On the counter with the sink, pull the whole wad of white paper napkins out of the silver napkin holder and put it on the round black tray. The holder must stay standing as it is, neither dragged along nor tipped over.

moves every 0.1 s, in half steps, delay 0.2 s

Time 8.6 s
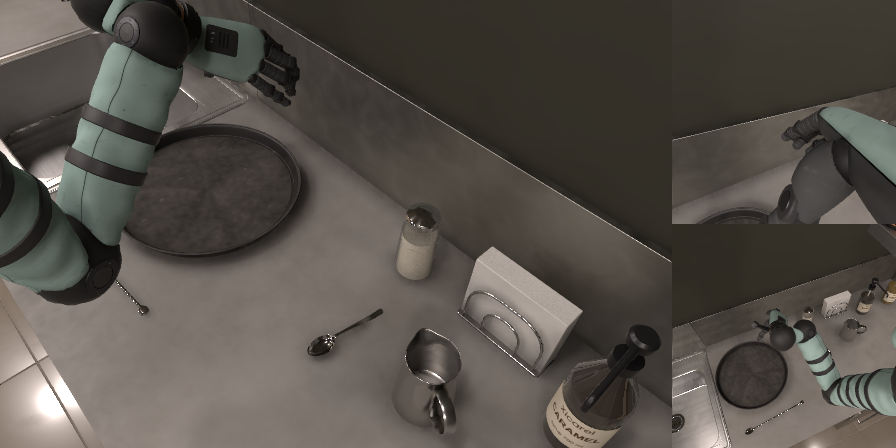C547 R466610425505585553600496496096t515488623i526605624m505606625r484606622l460602603e425619345

hold
R513500493496496500500t500503501i500497501m500496500r500496500l501497501
R530502483492492499500t500507501i499493501m500493500r501493500l501495503
R549506471488486497500t500510501i499490501m500490500r501490500l501493503
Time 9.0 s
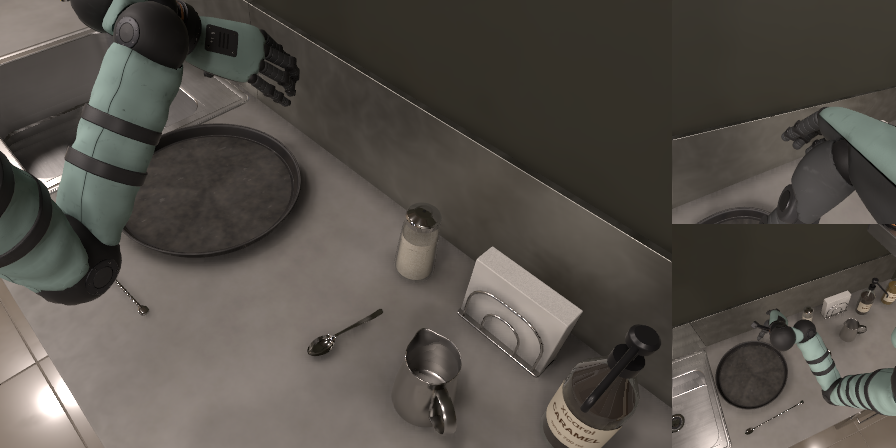C547 R466610425505585552600496497096t515488623i526605624m505606625r484606622l460602603e425619345

R562510460484482496500t500511500i499490500m500489500r501490500l501494503
R575512453480480494500t500510500i499490500m500489500r501490500l501495502
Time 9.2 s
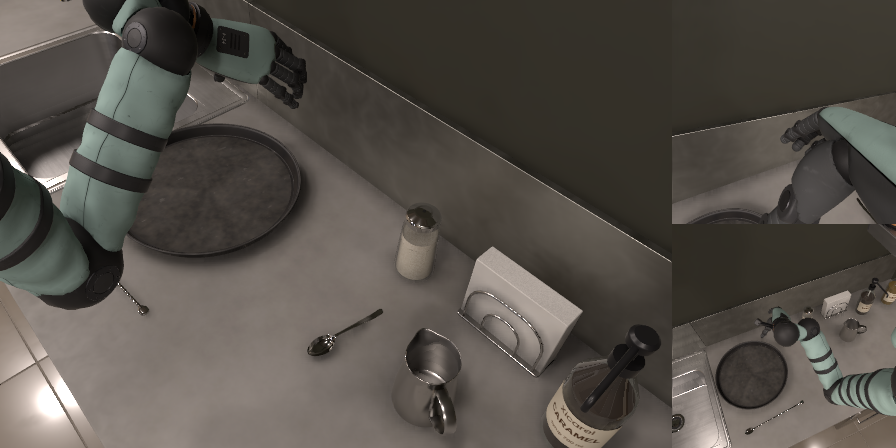C547 R472611421503588548600495503088t515495624i525598626m505599625r485599622l461597606e427619343

R581516450481476492500t500504501i500499500m500499500r500495500l501495502
R584518446481476490500t500517500i499491500m500495500r500495500l501494502
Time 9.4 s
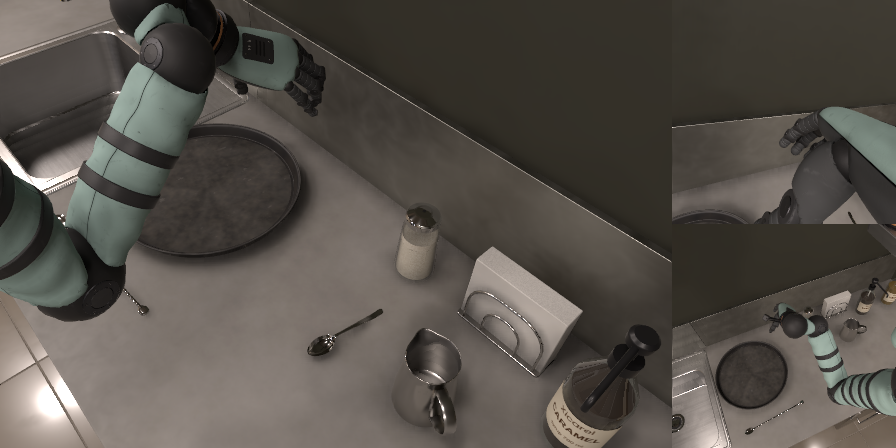C547 R478612417501590543599495509078t515500624i525593626m505594625r485594622l462594607e427620341

R582520444481478488500t500503500i500499500m500497500r500498500
R579524448481478486500i500497499r500498500
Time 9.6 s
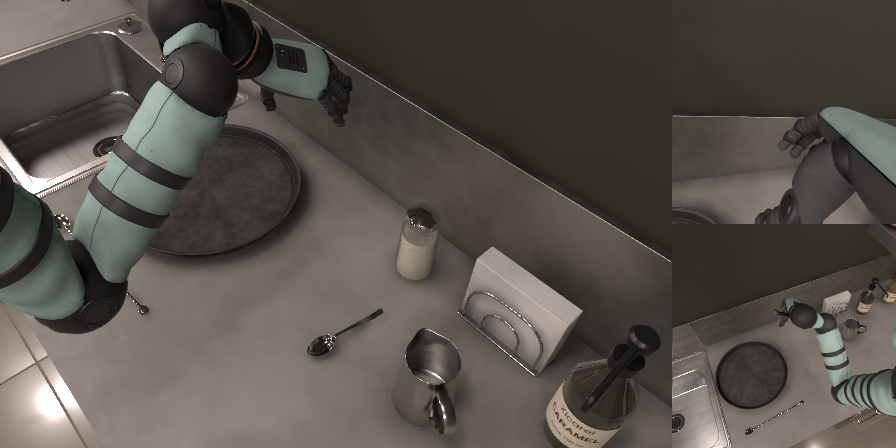C547 R487614411500593536598493519073t515503625i525591626m505592625r485590622l463591608e428620337

R577524449481478484500
R575526451481480484500
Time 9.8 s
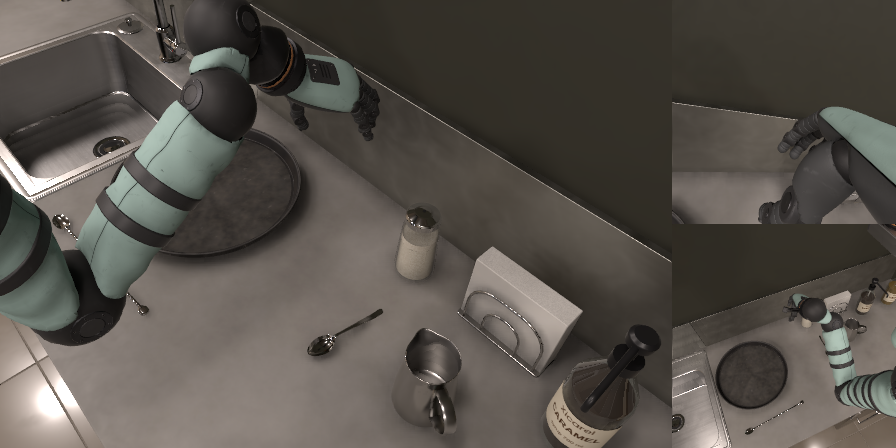C547 R496617405501596529596490528062t515510625i524587626m505588625r486588622l463588609e429621334

R573526453481482484500
R565524456483484484500e503500492
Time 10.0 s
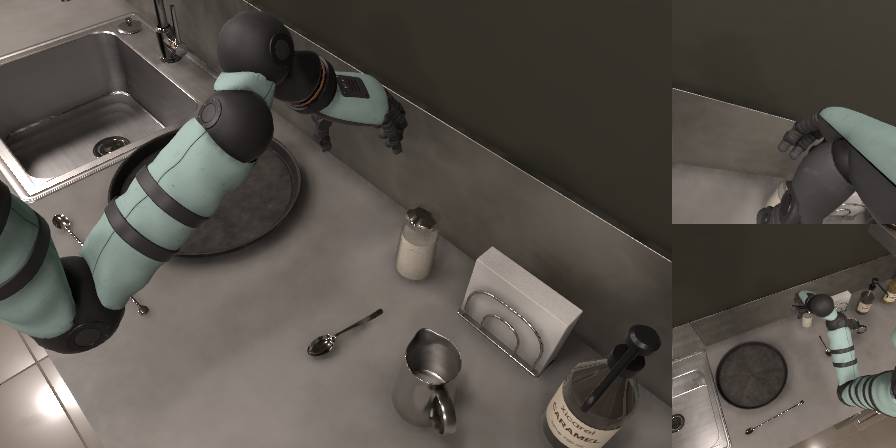C547 R507621398505598521591487538066t515507625i524587625m505588625r486588622l463588609e429621331

R549518467487488487500e496502496
R537516473489492489500e496502502
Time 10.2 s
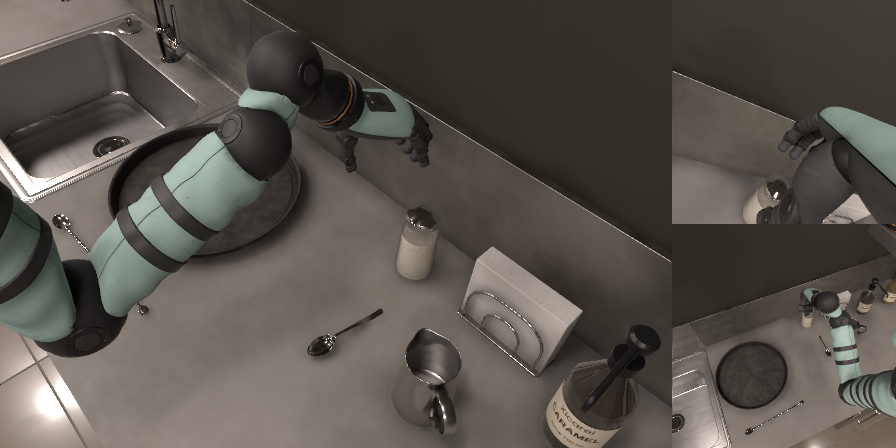C547 R513623394509598516589485543066t515507625i524587625m505588625r486588622l463588609e430621331

R535512475489494491500e498500502
R532514477489494491500e502498500
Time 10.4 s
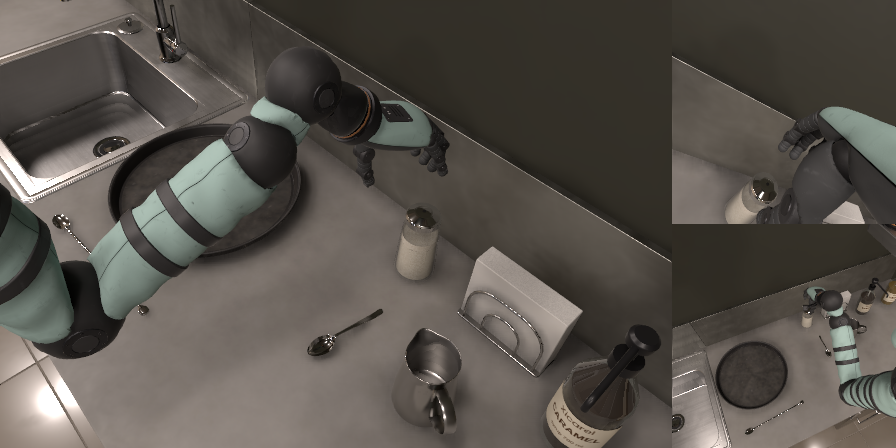C547 R518625391512598512586483548066t515507625i524587625m505588625r486588622l463588609e430621331

R541518474487494487500
R549526469481492484500
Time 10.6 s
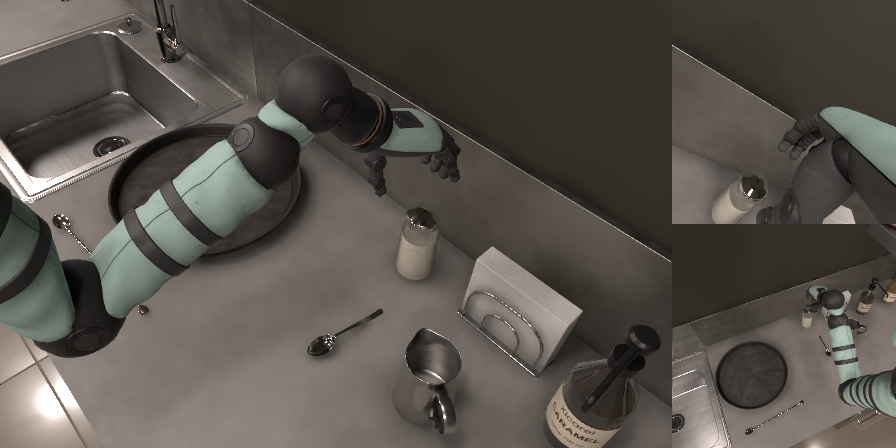C547 R522627388516598508584482551066t515507625i524587625m505588625r486588622l463588609e430621331

R555528467478492482500
R557528469474494479500
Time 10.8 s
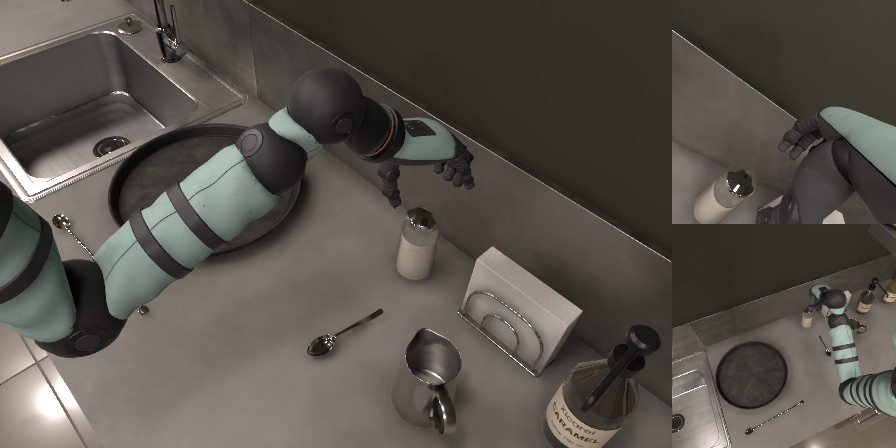C547 R526629386520598504582481554066t515507625i524587625m505588625r486588622l463588609e430621331

R553528471472494479500
R549526475470496481500
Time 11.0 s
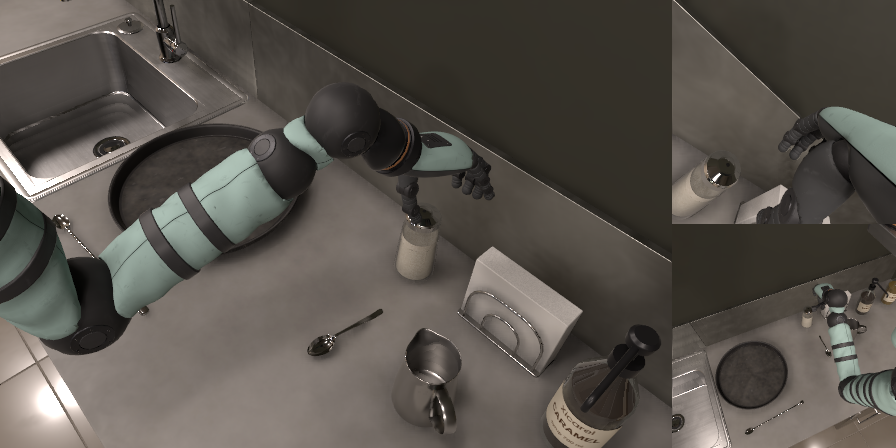C547 R535633380529595493579481559066t515507625i524587625m505588625r486588622l463588609e432620332

R547524476470498481500
R542520482470500481500
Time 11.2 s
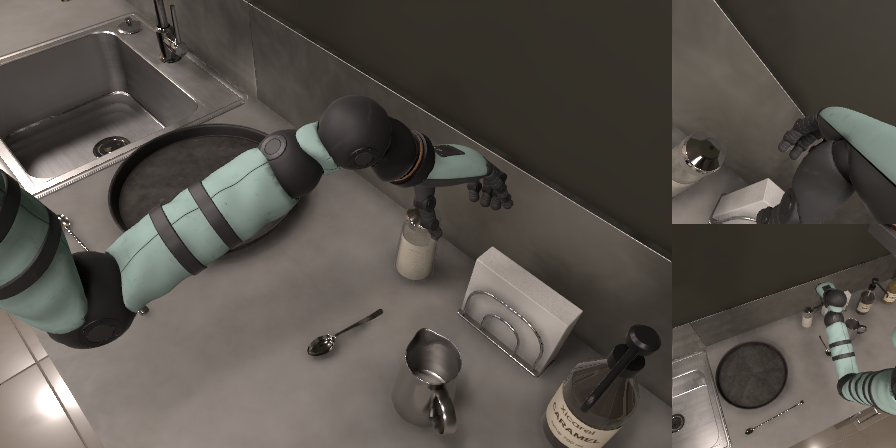C547 R539635378534593485577481561066t515507625i524587625m505588625r486588622l463588609e433620333

R536520481470500483500
R534516485468500483500
